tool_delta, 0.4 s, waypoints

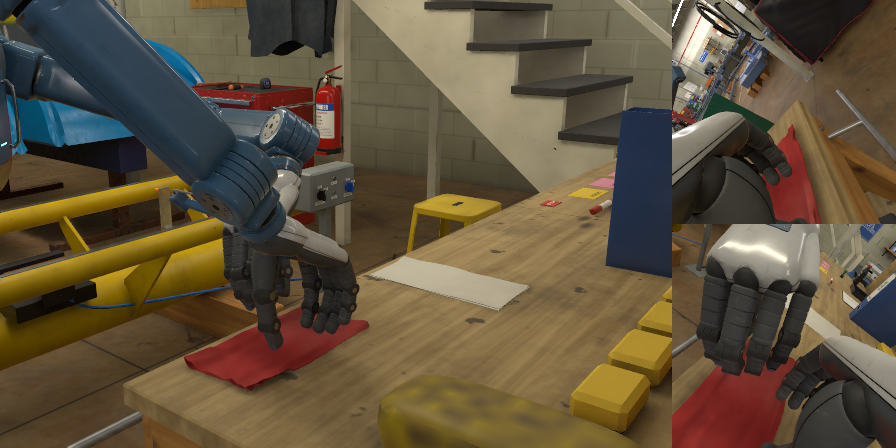R -65 429 943, 0 100 2, 62 -1 79, 56, tips 22 28 176, 30 105 178, 6 106 178, -18 106 173, -39 109 155. L -114 421 1062, 21 95 -22, 52 9 85, 56, tips 22 -28 176, 30 -105 178, 6 -105 178, -17 -106 172, -39 -109 155. Camera 1345, 0 28 96, 100 1 0

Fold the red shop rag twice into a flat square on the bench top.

R501526502499500500501t500500500m500501500r500500500l501500500 L501469510503498515500t500501500m500501501l500500500
